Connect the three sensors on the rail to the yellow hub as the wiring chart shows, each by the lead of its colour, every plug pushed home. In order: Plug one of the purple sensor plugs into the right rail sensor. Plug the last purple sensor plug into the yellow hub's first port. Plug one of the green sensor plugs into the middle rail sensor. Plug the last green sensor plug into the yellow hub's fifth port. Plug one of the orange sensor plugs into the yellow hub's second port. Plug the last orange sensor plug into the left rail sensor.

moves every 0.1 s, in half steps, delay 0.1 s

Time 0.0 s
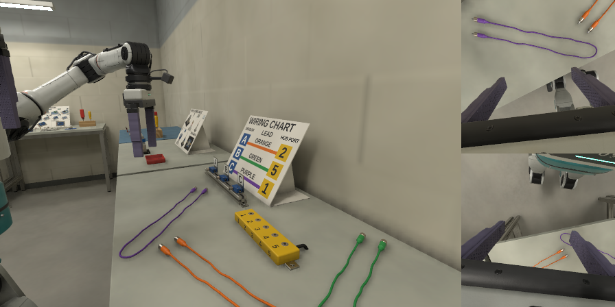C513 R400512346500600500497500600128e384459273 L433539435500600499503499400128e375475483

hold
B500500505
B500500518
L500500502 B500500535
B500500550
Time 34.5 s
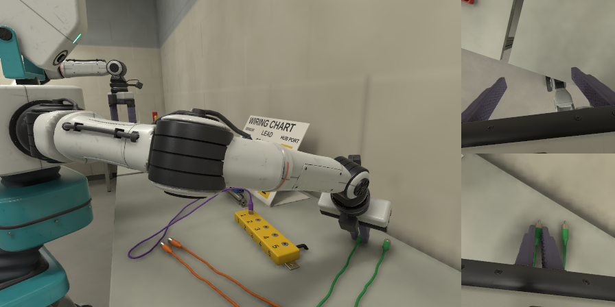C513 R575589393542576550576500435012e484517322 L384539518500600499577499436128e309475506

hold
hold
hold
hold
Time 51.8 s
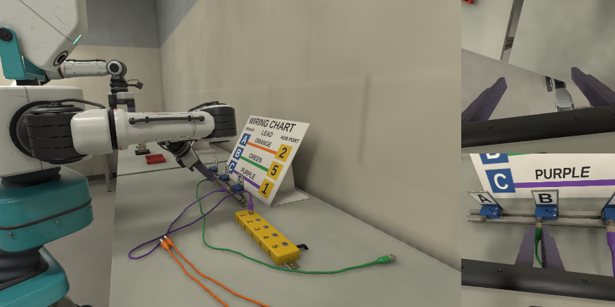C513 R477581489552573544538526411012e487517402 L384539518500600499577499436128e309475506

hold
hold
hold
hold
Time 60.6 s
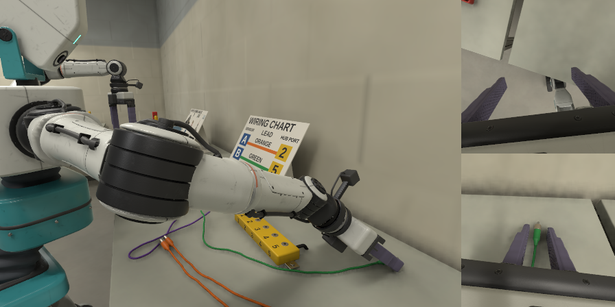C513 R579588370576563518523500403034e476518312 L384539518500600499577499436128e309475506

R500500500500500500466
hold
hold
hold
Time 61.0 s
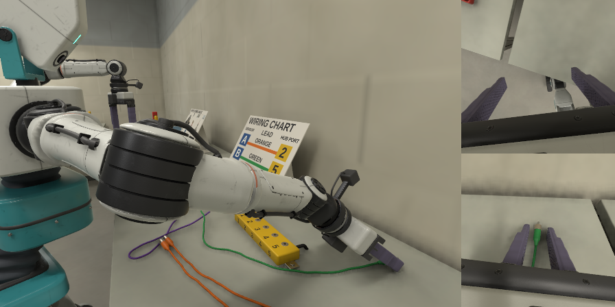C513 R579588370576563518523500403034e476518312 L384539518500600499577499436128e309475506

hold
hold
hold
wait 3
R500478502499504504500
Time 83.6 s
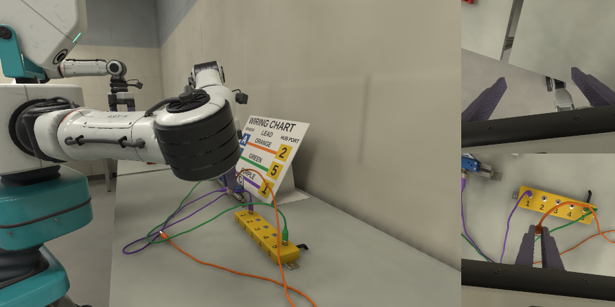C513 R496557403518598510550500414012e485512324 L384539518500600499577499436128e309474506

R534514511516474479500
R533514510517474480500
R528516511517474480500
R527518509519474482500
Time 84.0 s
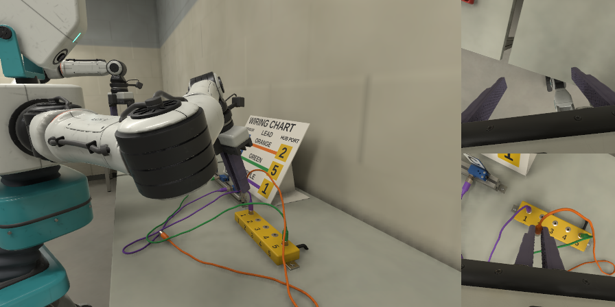C513 R503560406530592526566500425012e478513314 L384539518500600499577499436128e309474506

R525520508521474483500
R523520508520474484500
R518518509520474484500
R516520508519474488500
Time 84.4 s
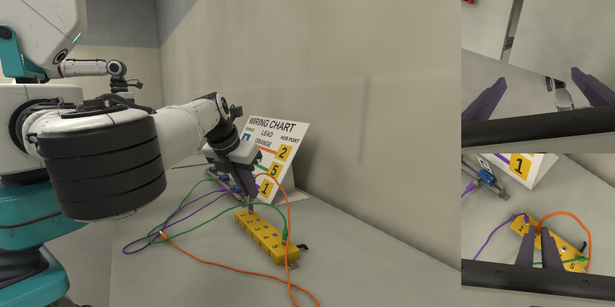C513 R509565408534582545580500440012e467513304 L384539518500600499577499436128e309474506

R515524506516476492500
R512536503510484494500
R510542502
R506528501
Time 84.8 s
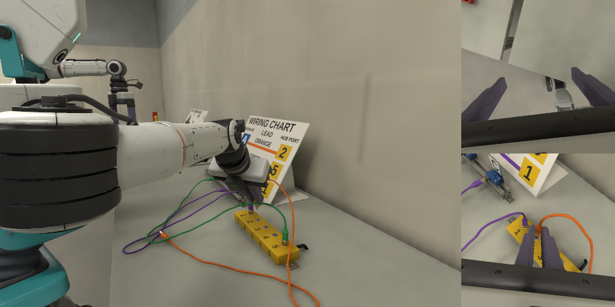C513 R512571409531574560589500454012e461513300 L384539518500600499577499436128e309474506

hold
hold
hold
R500500500
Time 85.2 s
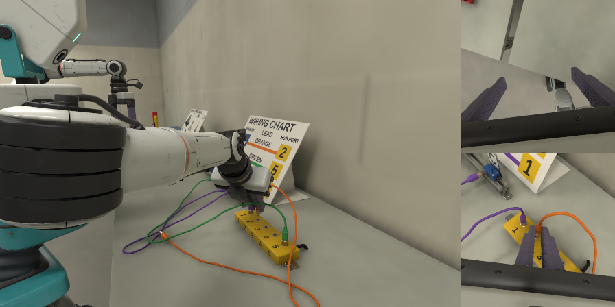C513 R513574409531574560589500455012e462512301 L384539518500600499577499436128e309474506

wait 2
R498504500
R498508501
R498508501
R498508501
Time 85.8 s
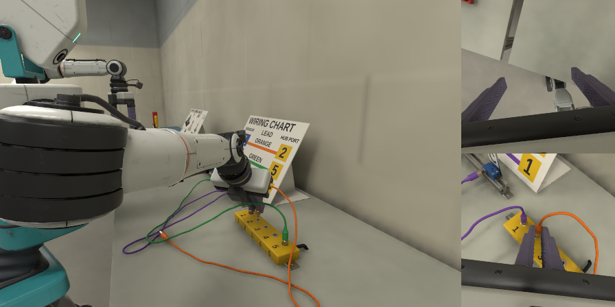C513 R513575409531574560589500454012e462512301 L384539518500600499577499436128e309474506

R498510501
R498512501
R500512500
R500512500
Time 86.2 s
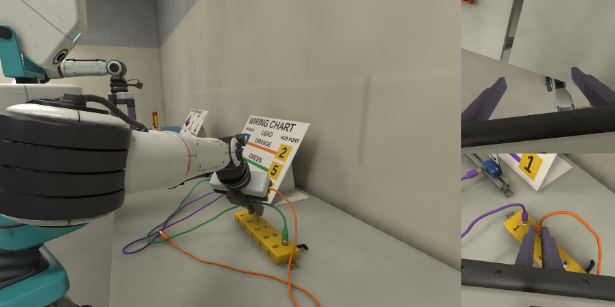C513 R512578410531574560589500455012e463512301 L384539518500600499577499436128e309474506

R500514500
R498516500
R500518500
R500522500
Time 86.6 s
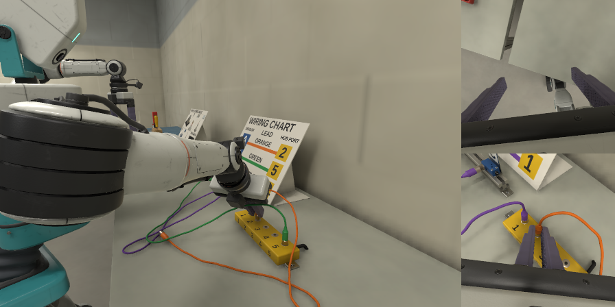C513 R512579410532573561589499454012e463512301 L383539518500600499577499436128e309474506

R498524500497500503500
R498524500
R498522500
R500502500500500502500
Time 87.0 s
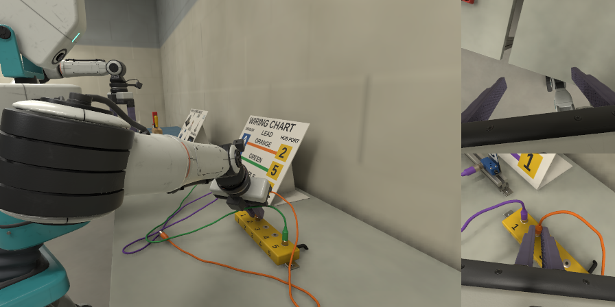C513 R512580410532572561589499454012e463512301 L383539517500600499577499436128e309474506

R500502500497500503500
hold
hold
hold
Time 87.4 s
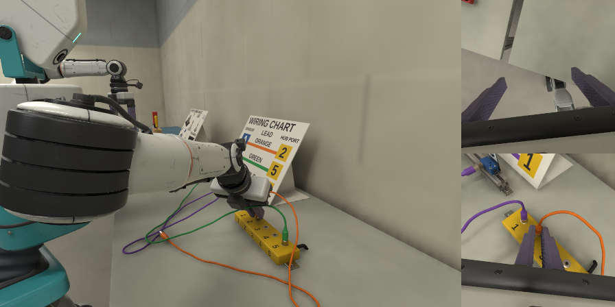C513 R513580410531573560589500454012e464512302 L384539518500600499577499436128e309474506

hold
R496500499498500501500
R496498499
hold
hold
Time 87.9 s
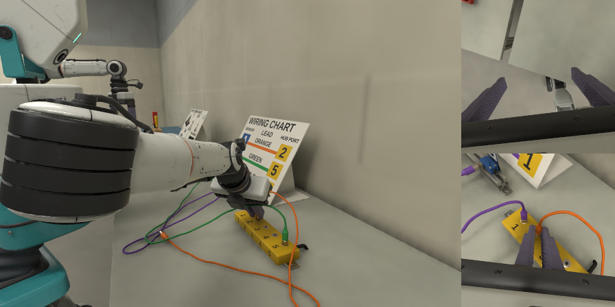C513 R513580410531574560589499454012e464512302 L384539518500600499577499436128e309474506

hold
hold
R500500500500500500500
hold
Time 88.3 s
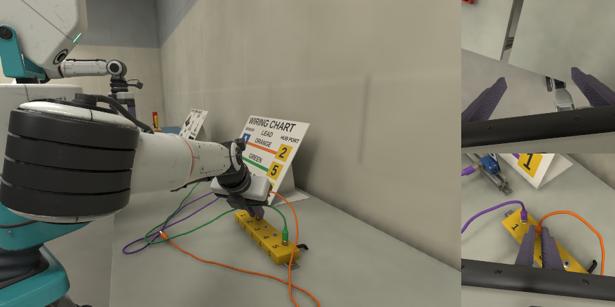C513 R513580410531574560589499454012e464512302 L384539518500600499577499436128e309474506

hold
hold
R500500500500500500518
hold
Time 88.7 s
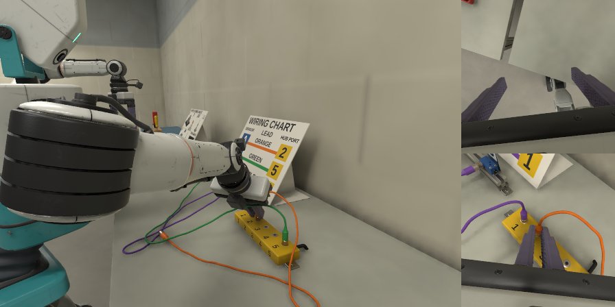C513 R513580410531574560589499454012e464512302 L384539518500600499577499436128e309474506

hold
hold
hold
hold
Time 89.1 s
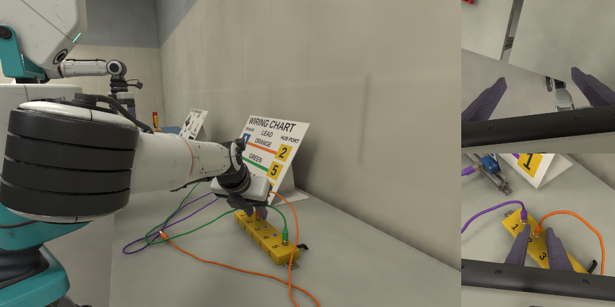C513 R513580410531574560589499454030e464512302 L384539518500600499577499436128e309474506

R495492495
R488472481500498502500
R485450469497496503500
R488428472495486503500
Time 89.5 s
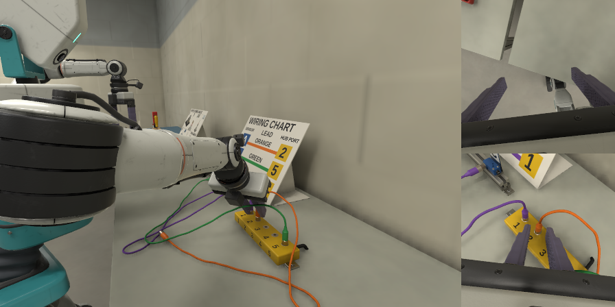C513 R511576407530574560589500455030e461512300 L384539518500600499577499436128e309474506

R496416483493476504500e489504493
R509412490491472504500e519514513
R525428490491468504500
R546466481491466504500
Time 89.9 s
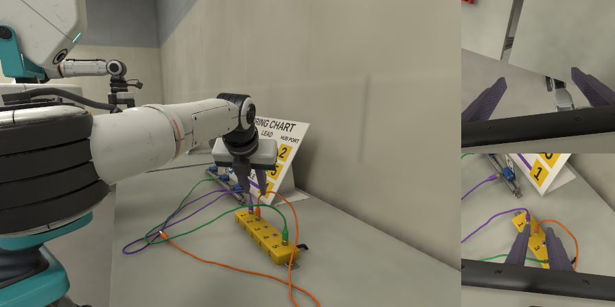C513 R511558403518578559596500471030e459512298 L384539518500600499577499436128e309474506

R559502469489466503500
R566526457489468501500
R566532449490468500500
R556522448490468500500
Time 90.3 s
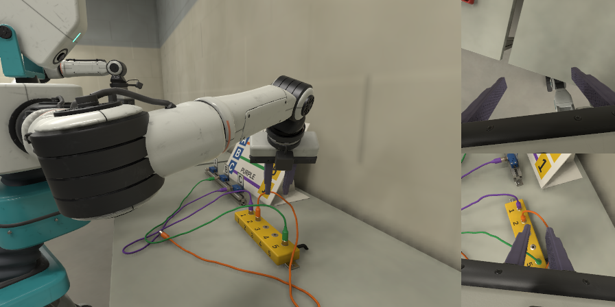C513 R524559395501583556600501496030e468513305 L384539518500600499577499436128e309474506

R543516461490474500500
R526520480492482498500
R514520495494490499500
R504512499
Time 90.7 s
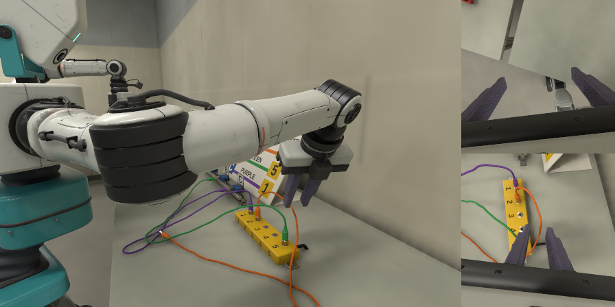C513 R532563389492586550599502513030e475513311 L384539518500600499577499436128e309474506

hold
R500500500499500498500
hold
hold
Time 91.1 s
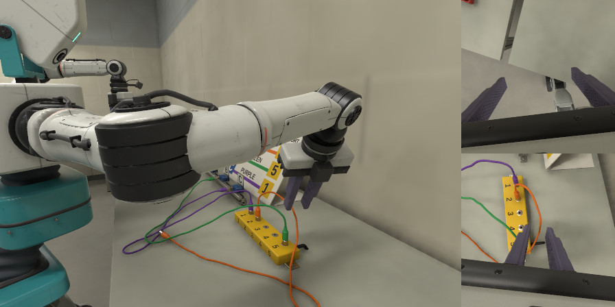C513 R532564389492587549599501514030e476513312 L384539518500600499577499436128e309474506

hold
R500512508
R502526517
R501532519500502500500
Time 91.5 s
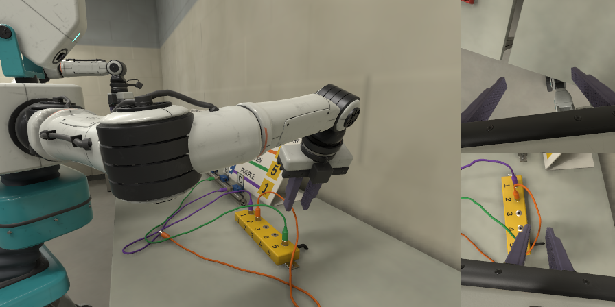C513 R532566390492587549599501514030e476513312 L384539518500600499577499436128e309474506

R500530516
R500524515
R501518513
R500510506
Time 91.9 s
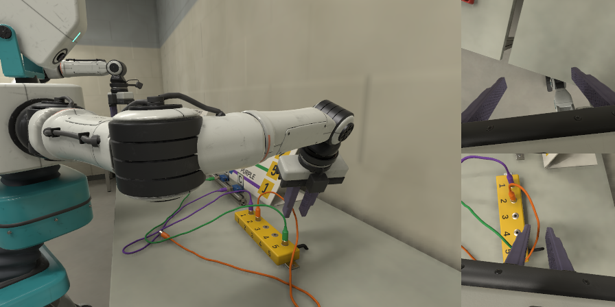C513 R532572394493587549599501513030e477513314 L384539518500600499577499436128e309474506

hold
hold
R500500500500500500470
R500500500
hold
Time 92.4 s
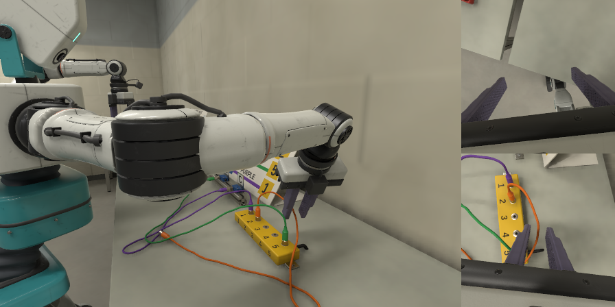C513 R532573394493587549599501513030e478513314 L384539518500600499577499436128e309474506

hold
hold
hold
hold
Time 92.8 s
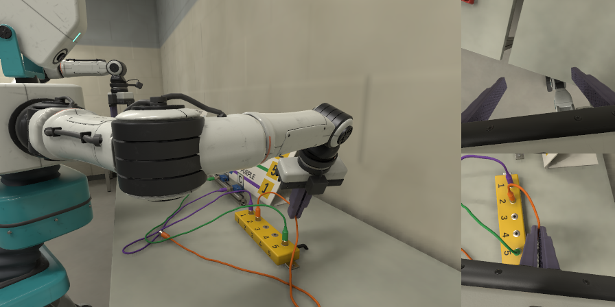C513 R532573394493587549599501513004e478513314 L384539518500600499577499436128e309474506

hold
hold
R500488500496500499500
R501476502492498498500
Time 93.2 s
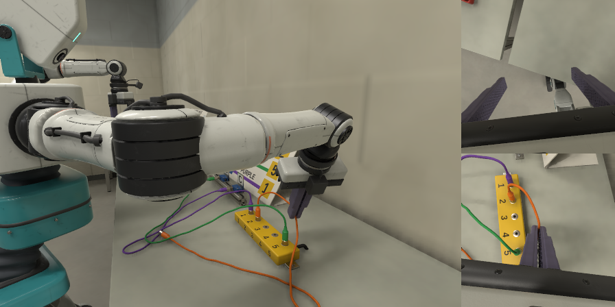C513 R532572394493587549599501513004e478513314 L384539518500600499577499436128e309474506

R499470504490498498500
R497468505486500499500
R492464506484500498500
R490462506482500498500
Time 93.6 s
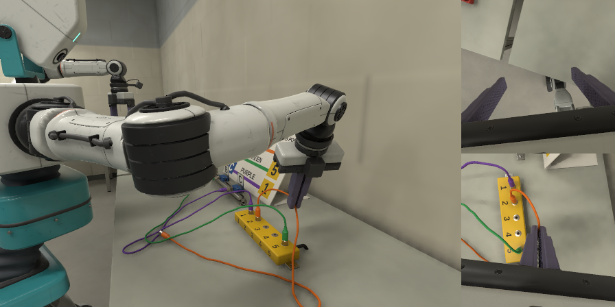C513 R532566395494591541599500514004e480513317 L384539518500600499577499436128e309474506

R484460504480502497500
R477458502480504499500
R467458500480506499500
R459462498480508497500
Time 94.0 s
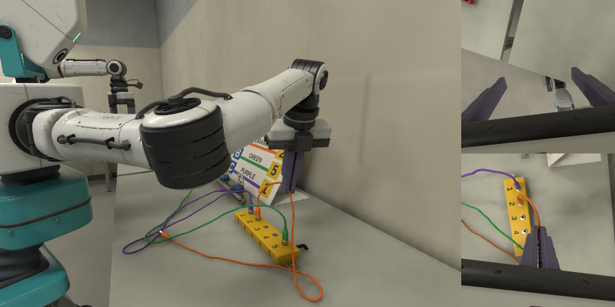C513 R528557396496596528599501512004e483513321 L384539518500600499577499436128e309474506

R442474492484510498500
R430486485489512501500
R425504479500512502500
R426520482510510502500
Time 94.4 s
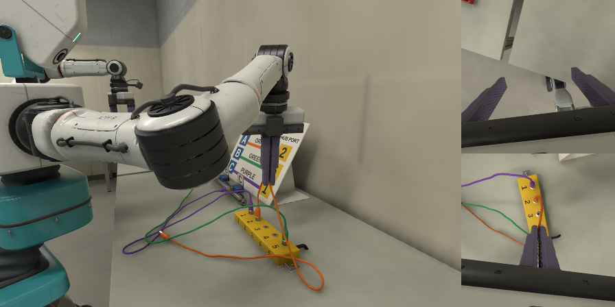C513 R515552393500598518600499503004e482512320 L384539518500600499577499436128e309474506

R436530484516508504500e446510437
R450534487518504502500e444512443
R462534488516502502500e443508447
R470532488516502502500e444504453
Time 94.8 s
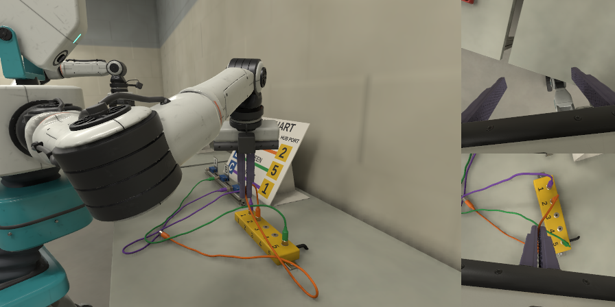C513 R502558390501596528600500498004e471514307 L384539518500600499577499436128e309475506

R478530490516502500500e450506463
R484528492515500500500e454510470 Le500502502
R487524493512500501500
R493520494510500500500
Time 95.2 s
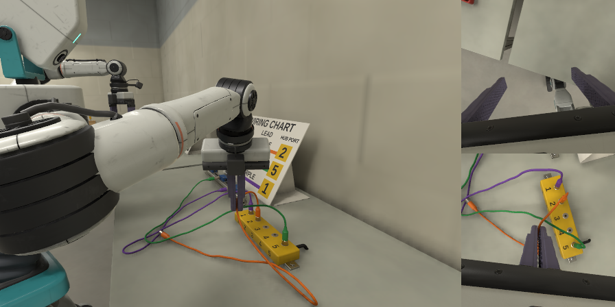C513 R498565388501592539600500497004e460515299 L384539518500600499577499436128e309475506

R495518495508500500500
R497514495506498500526
R499508496
hold
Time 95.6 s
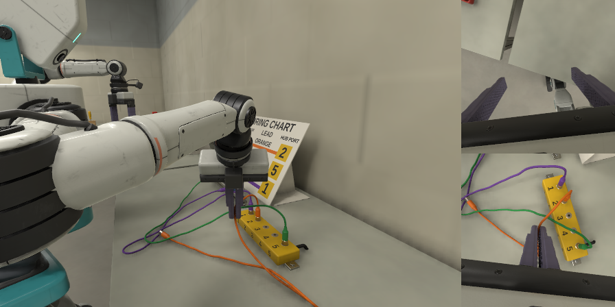C513 R497568387500590544600501498004e454516296 L384539518500600499577499436128e309475506

hold
hold
hold
R500498500
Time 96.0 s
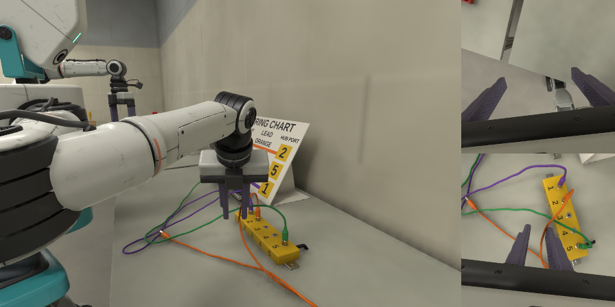C513 R497568387500590544600501498030e453516295 L384539518500600499577499436128e309475506

R500484494
R499468487
R499454481
R499452479
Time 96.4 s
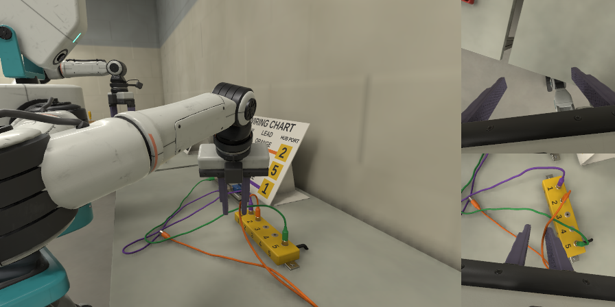C513 R497564385501590544600500498030e453516295 L384539518500600499577499436128e309475506

R499468487
hold
hold
hold
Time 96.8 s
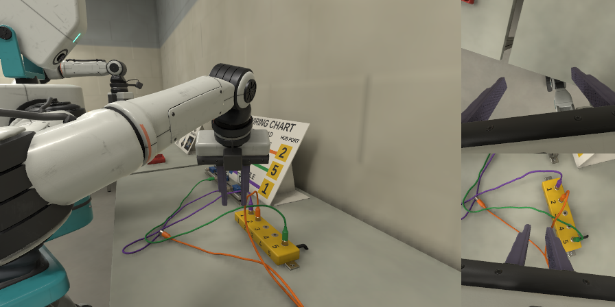C513 R496558383500590544600500498030e452516295 L384539518500600499577499436128e309475506

hold
hold
hold
hold
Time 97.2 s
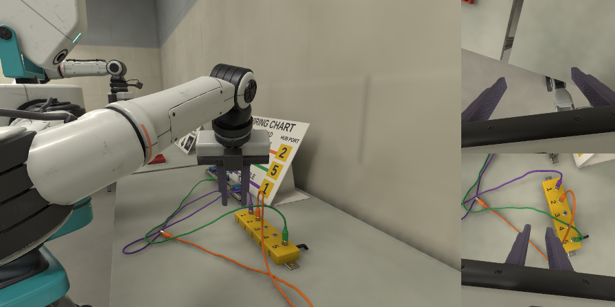C513 R496558383500590544600501498030e452516295 L384539518500600499577499436128e309475506

hold
hold
hold
hold
R498500501502492500496
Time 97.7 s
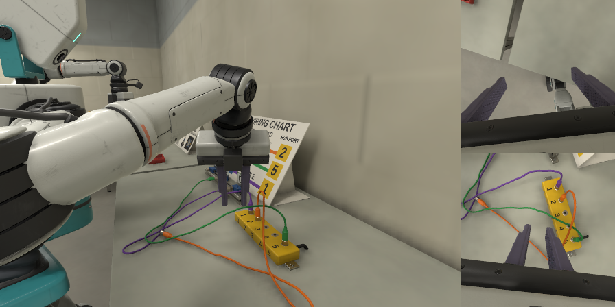C513 R496558383500590544600501498030e452516295 L384539518500600499577499436128e309475506

R490502506504482499500
R474508512506474500500
R458514518508470502506e498512500
R444520525508468502500e498514500
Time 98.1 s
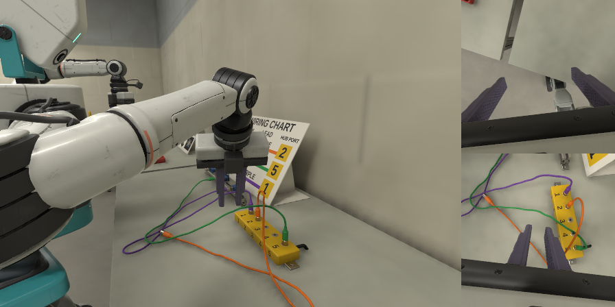C513 R493559384494588546599500513026e452517295 L384539518500600499577499436128e309475506

R437526528508466502500
R431530530510466502500
R426532531509466504500
R429530530509466504500
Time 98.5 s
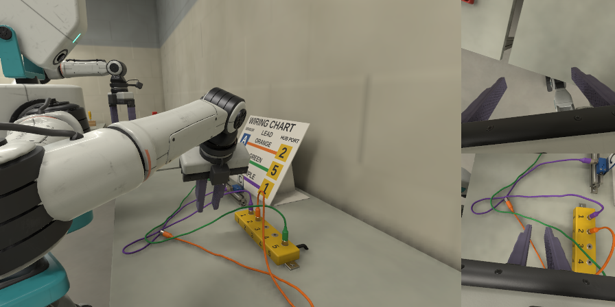C513 R478565391480585549593500537026e451519295 L384539518500600499577499436128e309475506

R435528529509466504500
R444526525509466506500e527504515
R452526519507466506500e529508516
R464522512507466506500e533502518
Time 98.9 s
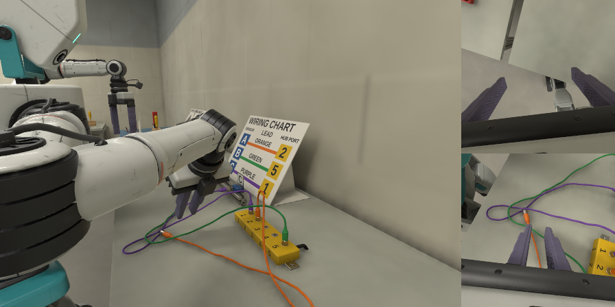C513 R464571397464581547580500560026e455519296 L384539518500600499577499436128e309475506

R474520506507466506500
R483518502506468508500
R489518501504470507500
R494524499503478505500
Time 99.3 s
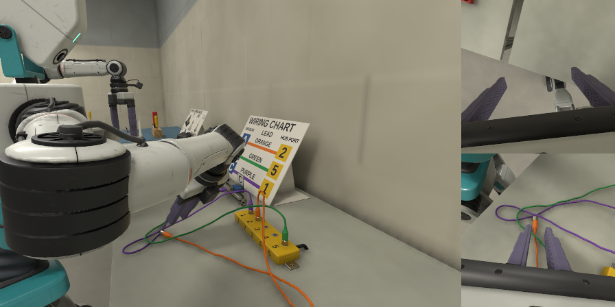C513 R459576398450577540562500578026e463518301 L384539518500600499577499436128e309475506

R497526497502486500500
R500516498
R500506500500498500500
hold
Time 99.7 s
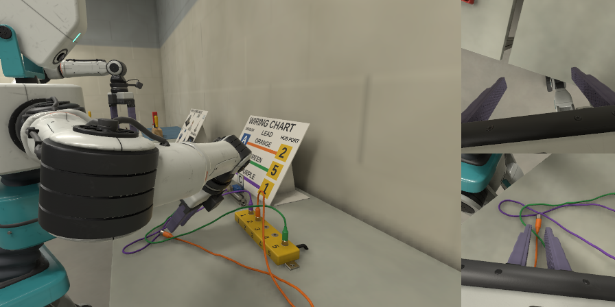C513 R458580398445576536555500584026e467517304 L384539518500600499577499436128e309474506

hold
R490502506500500500495
R481506512500498500500
R475510517
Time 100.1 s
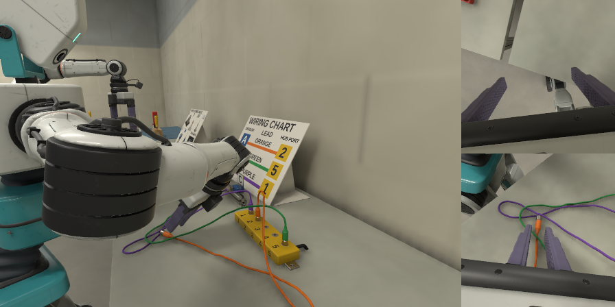C513 R457580399445575536554500584026e468517305 L384539518500600499577499436128e309474506

R474514520500496500505
R477518519
R482522514
R487522509500500498500
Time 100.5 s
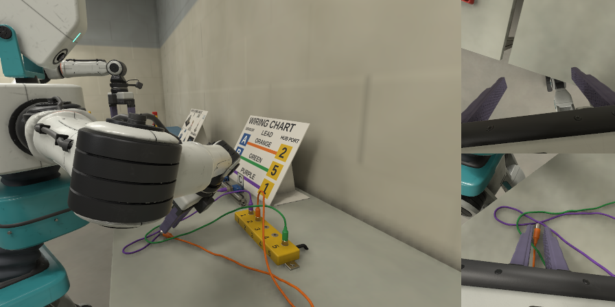C513 R452584403444575534552500585021e471517308 L384539518500600499577499436128e309474506

R493520504
R496518501500500500500
R498514500
R500508500
